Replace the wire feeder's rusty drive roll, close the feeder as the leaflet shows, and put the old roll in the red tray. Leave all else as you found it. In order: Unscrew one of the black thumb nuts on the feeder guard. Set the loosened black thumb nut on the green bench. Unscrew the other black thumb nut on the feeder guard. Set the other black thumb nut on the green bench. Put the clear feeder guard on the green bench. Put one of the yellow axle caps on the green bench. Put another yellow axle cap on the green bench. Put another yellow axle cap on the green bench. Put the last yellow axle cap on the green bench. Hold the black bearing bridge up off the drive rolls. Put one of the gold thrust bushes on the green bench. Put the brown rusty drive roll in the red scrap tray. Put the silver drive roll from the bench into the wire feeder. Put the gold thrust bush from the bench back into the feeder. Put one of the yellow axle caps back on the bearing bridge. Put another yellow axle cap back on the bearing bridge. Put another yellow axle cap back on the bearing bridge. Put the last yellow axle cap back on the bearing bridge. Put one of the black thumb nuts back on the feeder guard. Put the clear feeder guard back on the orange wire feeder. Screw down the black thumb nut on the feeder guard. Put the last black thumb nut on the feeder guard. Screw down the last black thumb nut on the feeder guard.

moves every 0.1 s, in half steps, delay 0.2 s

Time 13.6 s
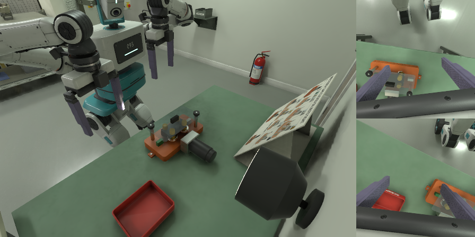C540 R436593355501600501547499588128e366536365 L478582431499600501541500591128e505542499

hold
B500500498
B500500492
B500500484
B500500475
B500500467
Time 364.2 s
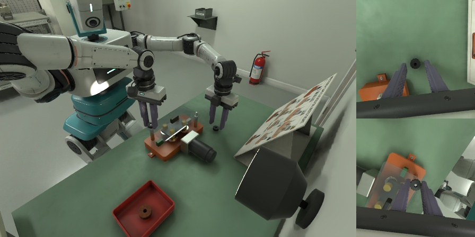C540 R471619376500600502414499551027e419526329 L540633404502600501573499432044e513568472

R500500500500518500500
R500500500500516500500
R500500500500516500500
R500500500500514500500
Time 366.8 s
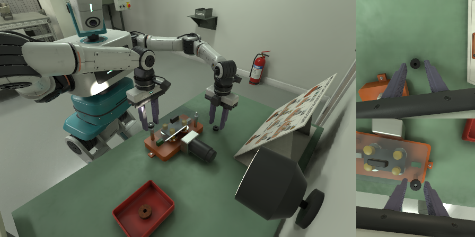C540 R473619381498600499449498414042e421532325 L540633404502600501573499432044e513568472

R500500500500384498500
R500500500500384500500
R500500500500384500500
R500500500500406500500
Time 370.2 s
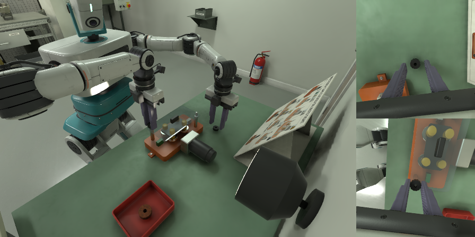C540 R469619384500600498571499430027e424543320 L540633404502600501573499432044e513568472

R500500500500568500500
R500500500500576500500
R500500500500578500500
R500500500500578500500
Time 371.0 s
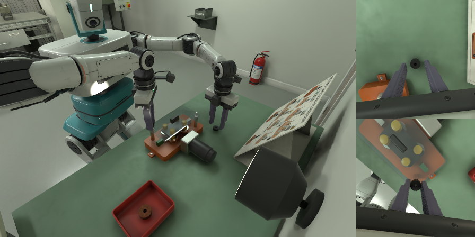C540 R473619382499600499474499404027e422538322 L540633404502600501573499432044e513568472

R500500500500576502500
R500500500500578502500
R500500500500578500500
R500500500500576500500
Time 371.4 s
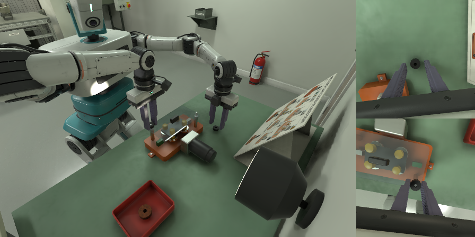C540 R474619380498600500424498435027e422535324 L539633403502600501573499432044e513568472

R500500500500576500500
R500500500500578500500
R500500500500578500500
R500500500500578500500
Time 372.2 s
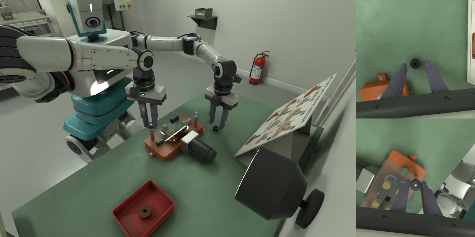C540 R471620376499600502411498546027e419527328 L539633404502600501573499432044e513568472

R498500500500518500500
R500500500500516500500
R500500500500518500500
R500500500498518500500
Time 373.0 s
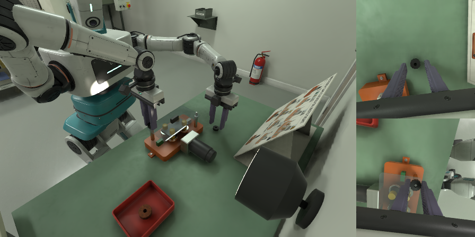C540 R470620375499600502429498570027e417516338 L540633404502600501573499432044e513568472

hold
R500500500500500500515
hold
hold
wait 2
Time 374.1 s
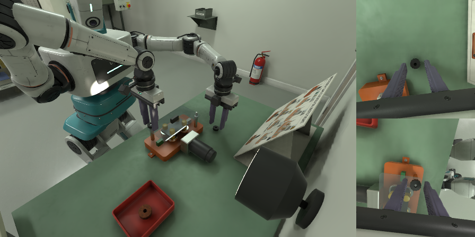C540 R470620375499600502425498566042e417516338 L540633404502600501573499432044e513568472

R500500500500386500500
R500500500500384500500
R500500500500384500500
R502500498500384500500
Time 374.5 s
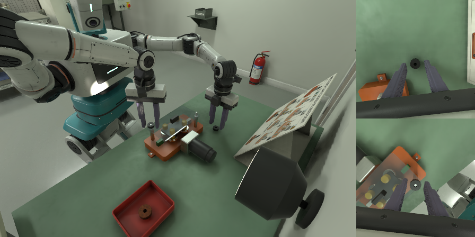C540 R473619377498600501401498489042e419524331 L540633404502600501573499432044e513568472

R502500498502384498500
R500500500502384498500
R498502500500384500500
R500502502500384500500
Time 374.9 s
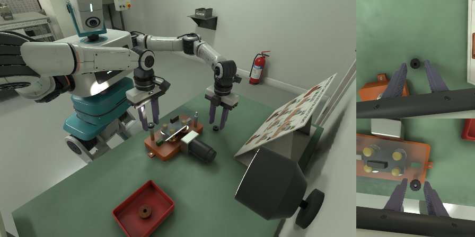C540 R474619381499600500447499415042e421532325 L540633403502600501573499432044e513568472

R500500502500384500500
R500500500500384500500
R500500498500384500500
R500500498500402500500
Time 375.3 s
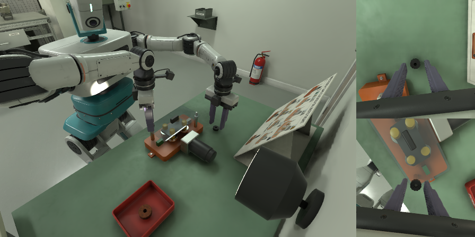C540 R471619383500600498533499406042e423539322 L540633404502600501573499432044e513568472

R500500500500448500500
R500500502500486500500
hold
hold
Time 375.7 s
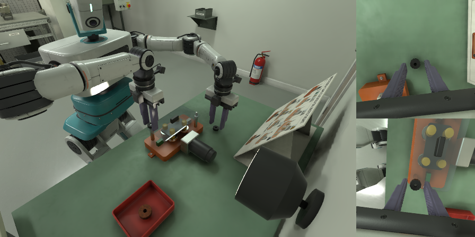C540 R469619383500600498571499430042e424543320 L540633404502600501573499432044e513568472

hold
R500500500500500500497
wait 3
R500500500500500500497
R500500500500500500497
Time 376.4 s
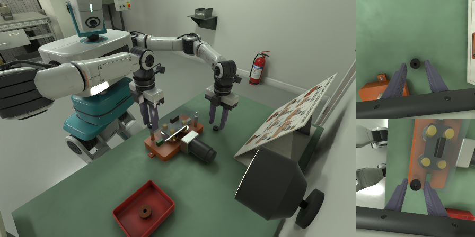C540 R469619384500600498571498430039e424543320 L540633403502600501573499432044e513568472

R500500500500500500497
R500500500500500500497
R500500500500500500497
R500500500500500500497
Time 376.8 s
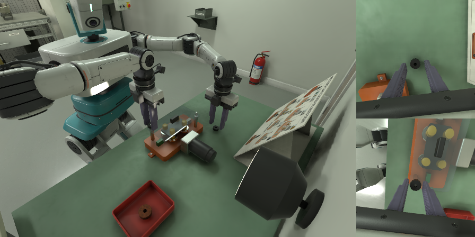C540 R469619384500600498571498430033e424543320 L540633403502600501573499432044e513568472

R500500500500500500497
R500500500500500500497
R500500500500500500497
R500500500500500500497
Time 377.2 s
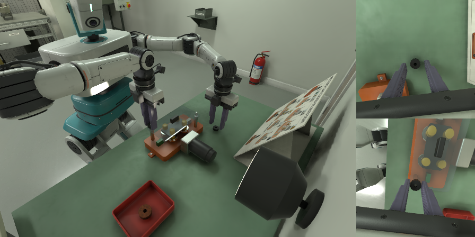C540 R469619384500600498571499430027e424543320 L540633404502600501573499432044e513568472

hold
hold
R500500500500500500497
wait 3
R500500500500512500500
R500500500500542500500
R500500500500568500500
R500500500500578500500
R500500500500578500500
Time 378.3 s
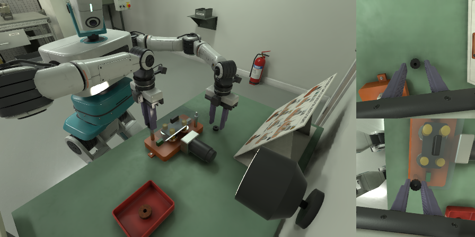C540 R470619384500600498554499416027e423542321 L540633404502600501573499432044e513568472

R500500500500578500500
R500500500500578500500
R500500500500576500500
R500500500500576500500
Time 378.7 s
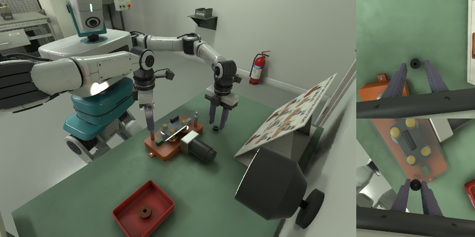C540 R472619383499600499497499400027e423539322 L539633404502600501573499432044e513568472

R500500500500578500500
R500500500500578500500
R500500500500578500500
R500500500500578500500
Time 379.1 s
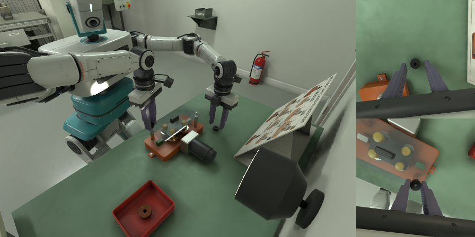C540 R474619381498600499441499419027e422535323 L540633404502600501573499432044e513568472

R500500500500576500500
R500500500500576500500
R500500500500578502500
R500500500500578500500
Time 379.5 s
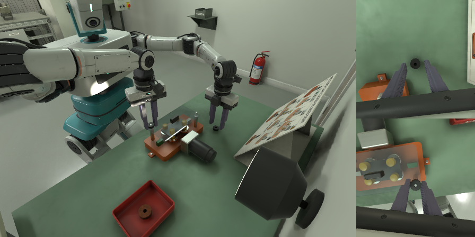C540 R474620378498600501406499466027e421532325 L539633404502600501573499432044e513568472

R500500500500576500500
R500500500500576502500
R500500500500576500500
R500500500500558500500
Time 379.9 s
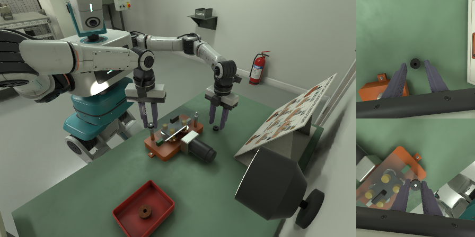C540 R472620376499600502403498525027e420528328 L539633404502600501573499432044e513568472

R500500500500532502500
R500500500500520500500
R500500500500518500500
R500500500500516500500
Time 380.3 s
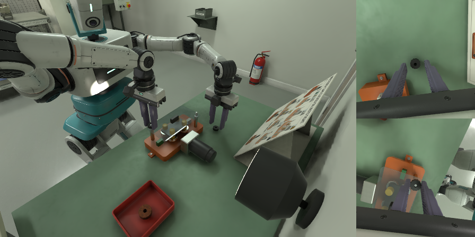C540 R471620375499600502419498558027e419525329 L540633403502600501573499432044e513568472

R500500500500516500500
R500500500500514500500
R500500500498508500500
hold
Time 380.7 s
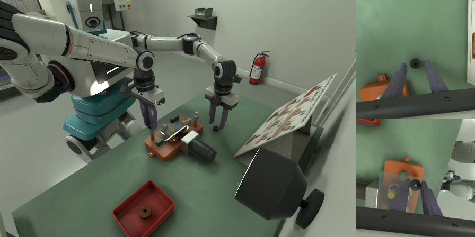C540 R470620375500600503427498568027e416516337 L540633404502600501573499432044e513568472

hold
R500500500500500500515
hold
hold
hold
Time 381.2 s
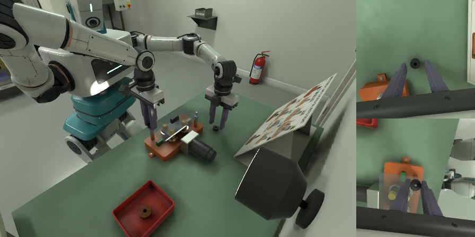C540 R470620375499600502429498570027e416515338 L540633403502600501573499432044e513568472

hold
hold
hold
R500500500500486500500
R500500500500440500500
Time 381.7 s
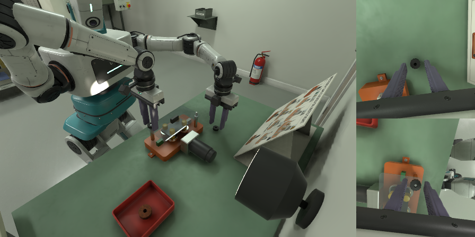C540 R470620375499600502429498570042e416515339 L540633403502600501573499432044e513568472

R500500500500400500500
R500500500500386500500
R500500500500384500500
R500500498500384500500
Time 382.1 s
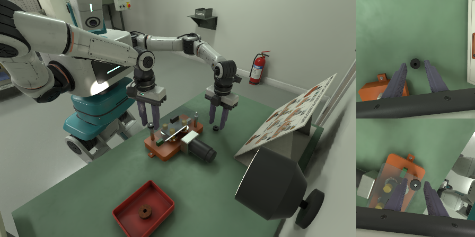C540 R472620376498600501403498524042e418522332 L540633403502600501573499432044e513568472

R502500498500384498500
R502502500502384498500
R500502502500384500500
R498500500500384500500
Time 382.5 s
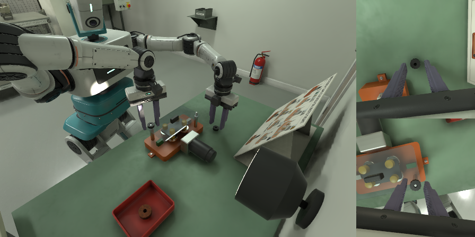C540 R474619379499600500421499439042e420530326 L540633403502600501573499432044e513568472

R500498500500384500500
R500500500500384500500
R500502500500384500500
R500500500500384500500
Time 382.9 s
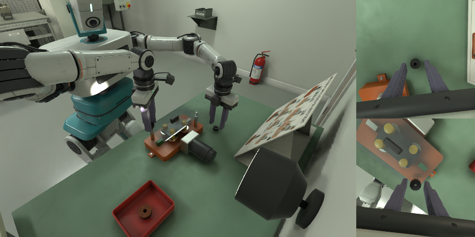C540 R472619383499600499498499400042e422537322 L539633403502600501573499432044e513568472

R500500500500398500500
R500500500500444500500
R500500500500484500500
hold
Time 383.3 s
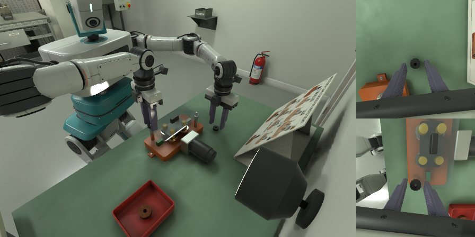C540 R469620384500600498570499428042e424543320 L540633404502600501573499432044e513568472

hold
hold
R500500500500500500497
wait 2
R500500500500500500497
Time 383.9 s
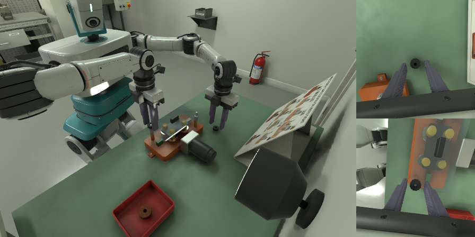C540 R469620384501600498572498430042e424543320 L540633404502600501573499432044e513568472

hold
R500500500500500500497
hold
R500500500500500500497
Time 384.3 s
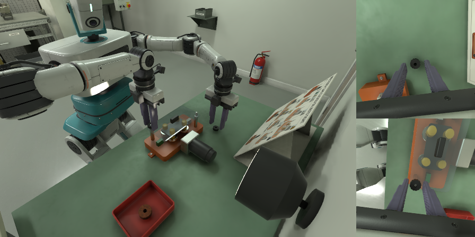C540 R469620383501600498572498430033e424543320 L540633403502600501573499432044e513568472

hold
R500500500500500500497
hold
R500500500500500500497
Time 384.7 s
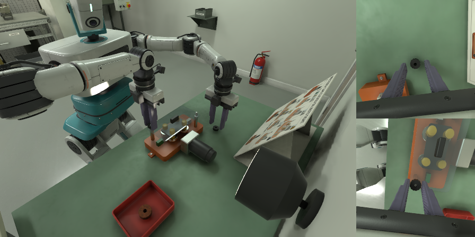C540 R469620384500600498572499430027e424543320 L539633403502600501573499432044e513568472

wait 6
R500500500500510500500
R500500500500540500500
R500500500500566500500
R500500500500576500500
